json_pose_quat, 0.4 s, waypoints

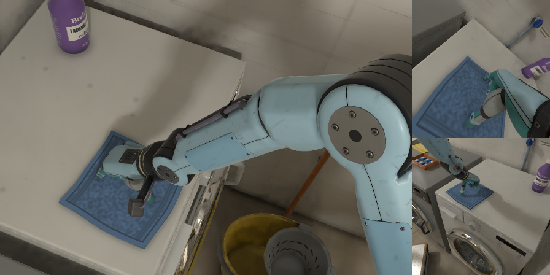R 795 174 866, 0 -1 -100, 78 63 -1, 72, tips 15 -12 123, 15 107 123, 6 44 75, -10 41 66, -21 39 60. Camera 391 271 1754, 43 -29 -85, -41 -90 10
{"arm": {"position": [0.795, 0.174, 0.866], "rotation": [0.001, 0.430, 0.903, -0.005], "gripper": 0.072, "thumb": [0.015, -0.012, 0.123], "index": [0.015, 0.107, 0.123], "middle": [0.006, 0.044, 0.075], "ring": [-0.010, 0.041, 0.066], "little": [-0.021, 0.039, 0.060]}}

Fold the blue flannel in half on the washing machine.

{"arm": {"position": [0.759, 0.140, 0.868], "rotation": [-0.002, 0.375, 0.927, -0.001], "gripper": 0.071, "index": [0.015, 0.105, 0.124], "middle": [0.006, 0.043, 0.075]}}
